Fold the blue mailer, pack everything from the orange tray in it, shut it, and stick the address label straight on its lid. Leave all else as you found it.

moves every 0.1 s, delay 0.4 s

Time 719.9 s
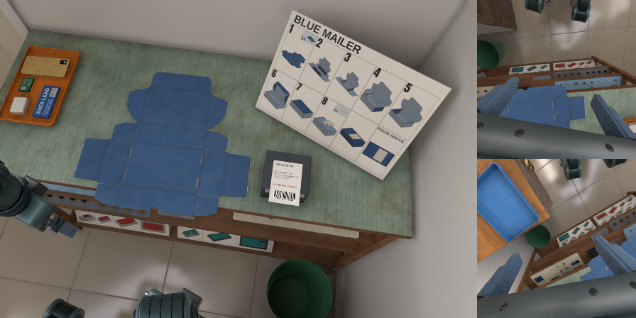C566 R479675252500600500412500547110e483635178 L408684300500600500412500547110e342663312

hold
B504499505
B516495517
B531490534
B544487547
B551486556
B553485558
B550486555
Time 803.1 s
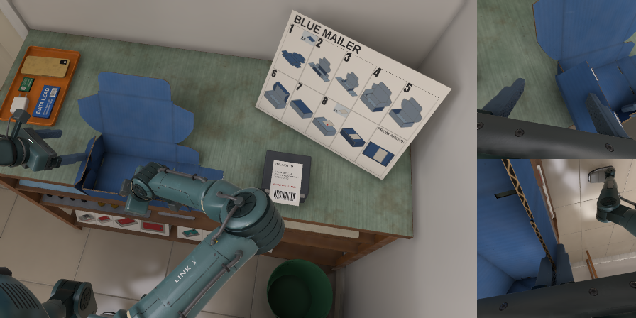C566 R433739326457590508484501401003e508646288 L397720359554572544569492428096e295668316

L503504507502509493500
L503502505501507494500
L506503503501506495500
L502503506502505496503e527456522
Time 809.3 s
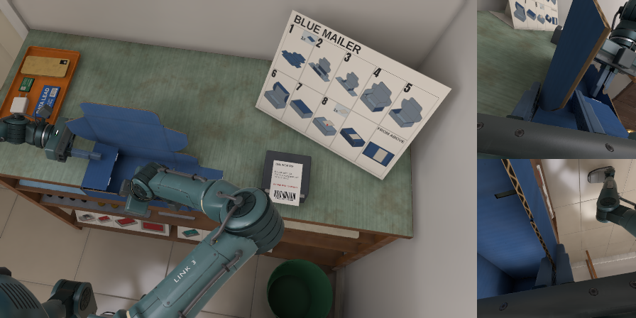C566 R433739326457590508485501401003e507646289 L414727359596524486490483402048e318666329

L498503503502495503515
L497502503502495503500
L497502502501494503507
L497502503502494503500
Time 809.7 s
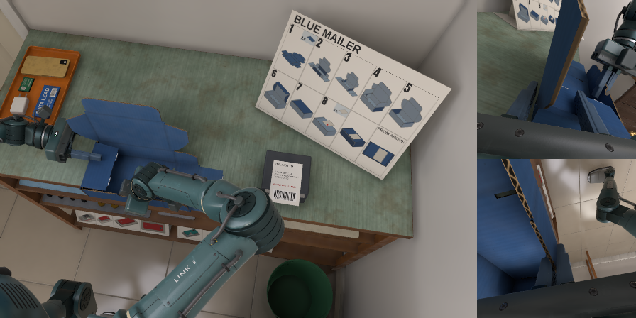C566 R433739326457590507485501401003e507646289 L414728360596525491495484401065e316666328

L497502502502494503507
L495502503502491504500
L494502501501489505504
L494502501501488506500
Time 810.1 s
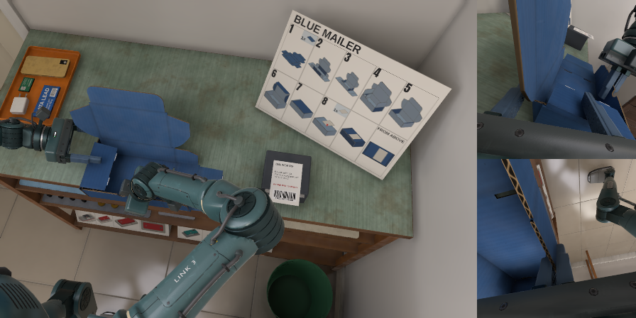C566 R433739326457590507485501401003e507646289 L413728361596529500504486401083e312665327

L494501500501487507503
L494501499501487507500
L494501497500488507500
L494501497499489507500
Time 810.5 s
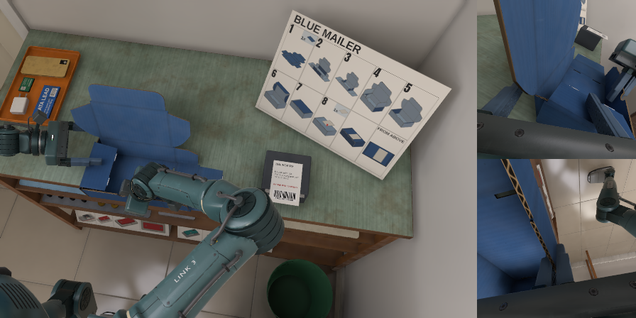C566 R433739326457590507485501401003e507646289 L412728361593535514519489402094e306667324

L495501497499489508500
L495502497498488508500e495520487
L495502496497488508503
L495501495497489508500
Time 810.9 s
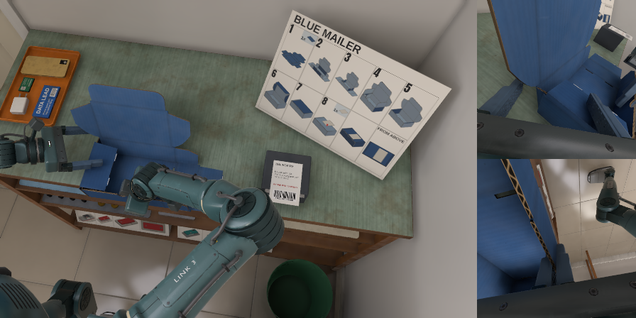C566 R433739326457590507485501401003e507646289 L409728360584544531538492408097e299673317

L496501495497489508494
L496501496496489508500
L496502496496489508500
L497502495495489507500
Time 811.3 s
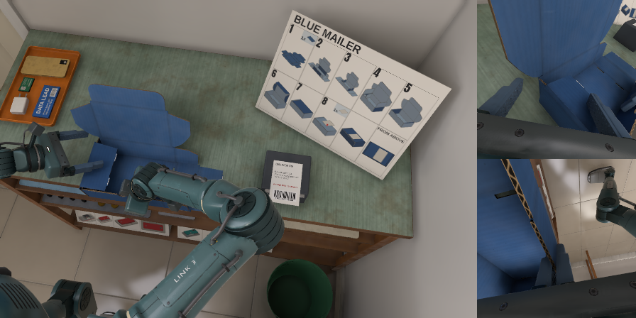C566 R433739326457590508485501401003e507646289 L407728358572554543554494416100e298680314

L497502494495489507495
L497501494495489507500
L497502494494489507497
L498502494493489507500
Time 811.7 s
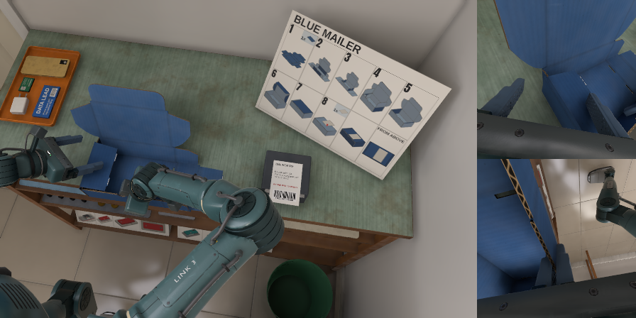C566 R433739326457590507485501401003e507646289 L406728356558564550567496426094e302682315

L498502494493489506497
L499502494493489506500
L499502495493489505497
L499502495493489505500
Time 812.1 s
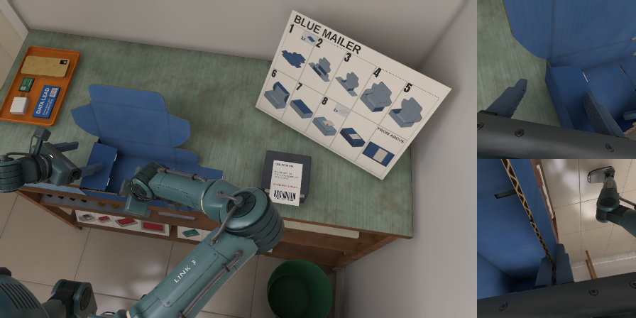C566 R433739326457590507485501401003e507646289 L405728353543574552579497439086e307683317

L499503494492489505496
L499503493492489504500
L499502493492489504497
L499503493491490504500
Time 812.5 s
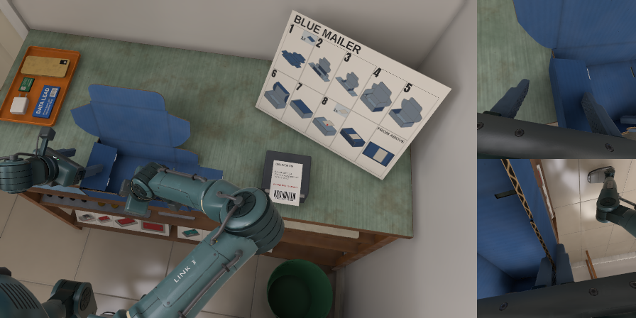C566 R433739326457590507485501401003e507646289 L404728350529582550588498453081e314684320

L499503493491490504496
L500503492492489504500
L500503493492490504500
L500503496495494503500
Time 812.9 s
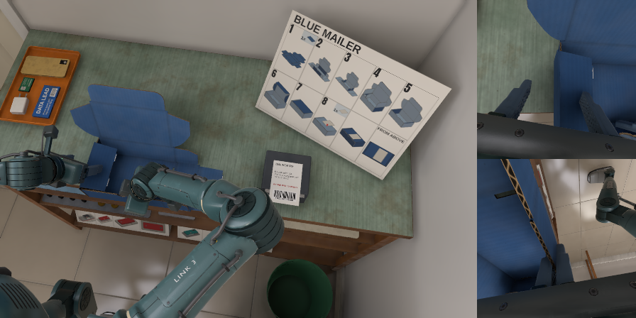C566 R433739326457590507485501401003e507646289 L404728348516589544595498469074e321685322

L500503498
hold
hold
L500503500499501500495
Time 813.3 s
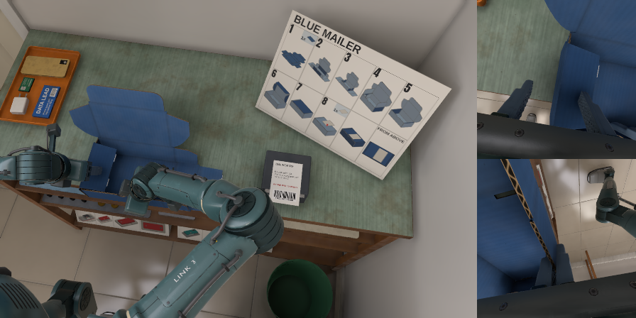C566 R433739326457590507485501401003e507646289 L404728345506594535599500483070e326686323

L501503499
L502504497499500501490
L503505496
L502506497500499501494
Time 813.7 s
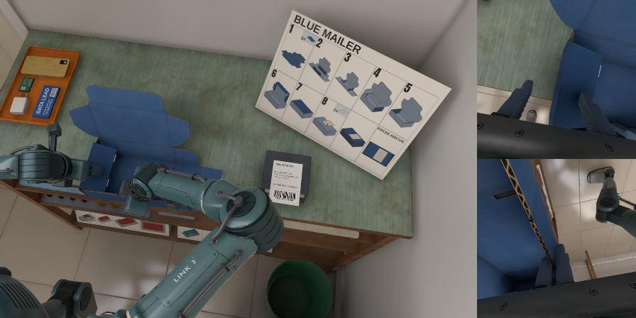C566 R433739326457590507485501401003e507646289 L404729345505594535599500484070e326686323

L503507496
L502508496499500501494
L503509496
L502511496498501501495
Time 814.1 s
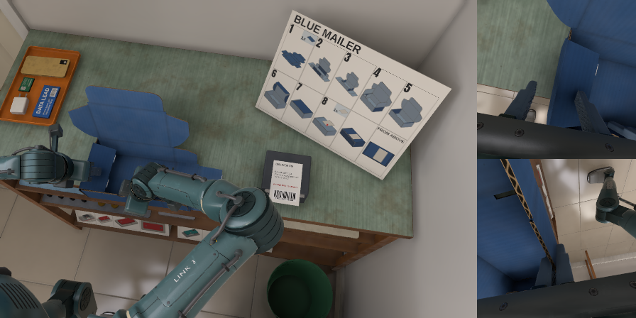C566 R433739326457590507485501401003e507646289 L405729344505594535599500485055e327686323

L502512496
L502514496498501502496
R500500500500500500500 L500500501500500500500
hold
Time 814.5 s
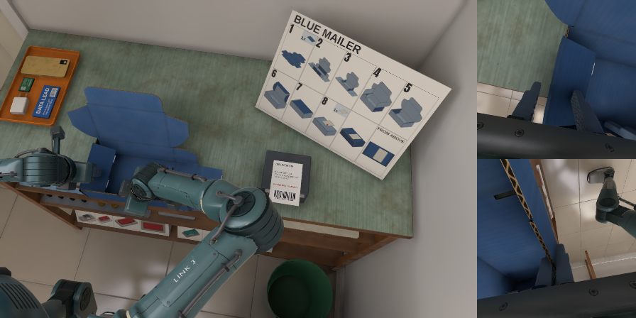C566 R433739326457590507485501401003e507646289 L406729343506593535599499486044e328687323

hold
hold
hold
L499502500
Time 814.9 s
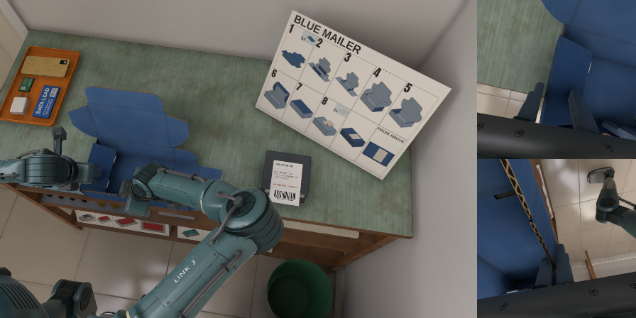C566 R433739326457590507486501401003e507646289 L407729343507593536599498486039e328687323

L498502500500500501512
L495502502
L493501503500501501518
L492501505
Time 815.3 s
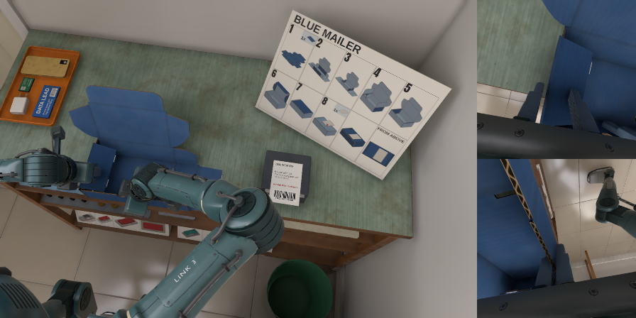C566 R433739326457590507486501401003e507646289 L407729343507593536599498486039e328687323

L493500505500501501516
L492500506
L494499507503503499508
L497500508506507498500
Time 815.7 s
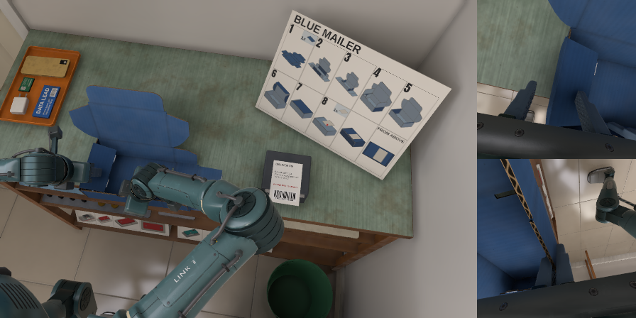C566 R433739326457590507485501401003e507646289 L404729344506593536599499485063e326686323

L499500508508509497505
L499501509509510496500
L500501509508511496504
L499501509508510496500
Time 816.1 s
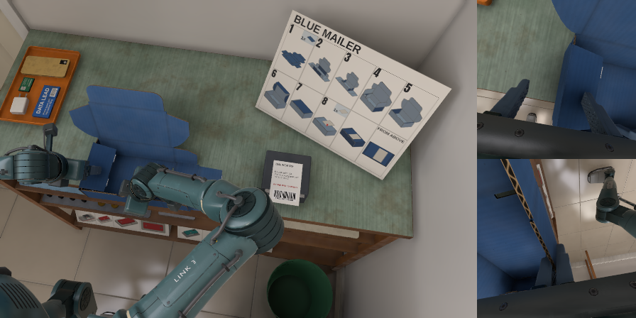C566 R433739326457590508485501401003e507646289 L402728346509592539598499479080e322685322

L500501509508510496505
L500501509508510496500
L501501509508511496504
R500501500 L500501509508511496500
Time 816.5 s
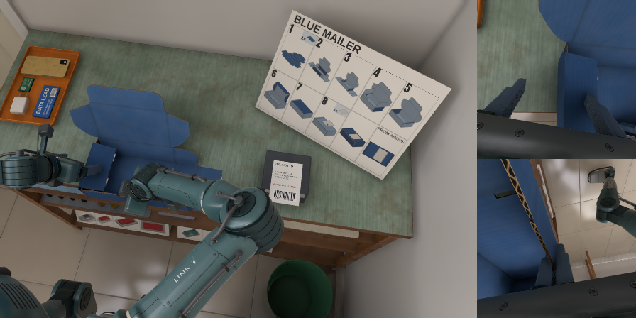C566 R433739326457590508485501401003e507646289 L402728350522585547593496464090e314684320

L501501508508510495503
L501502508507510495500
L502502507507511495500
L502502507507511494500
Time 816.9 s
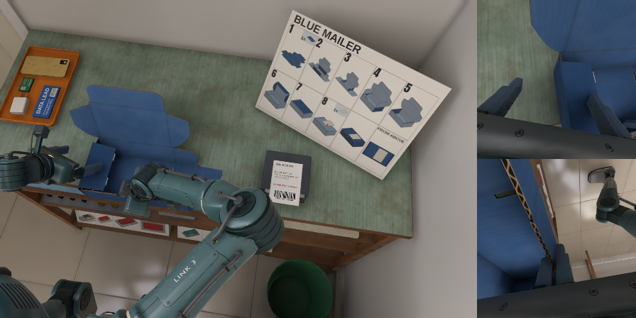C566 R433739326457590508485501401003e507646289 L402728353536577552586495449099e307683318

L502502507506511494504
L503502507505511494500
L504502507504511493500
L504503507504511493500
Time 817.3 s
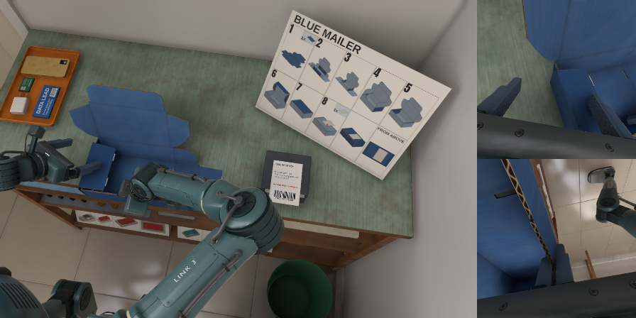C566 R433739326457590508485501401003e507646289 L402728356551568553576494435102e301682314

L504503507504511493500
L504502506503512493500
L504502505503512494503
L504502505503511494500
